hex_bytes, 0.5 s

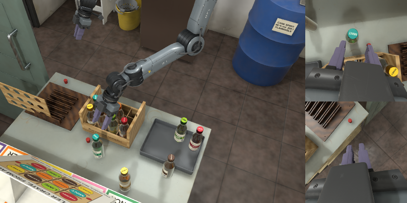R -329 1009 1167, -34 92 -21, -52 0 85, 15. L -162 1054 663, -34 85 -40, -76 1 65, 46. Base. Camera 2134, 5 80 60, 100 -6 0

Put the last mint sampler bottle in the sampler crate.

800800800800800800D7A9B778A9088598B476881D800800800
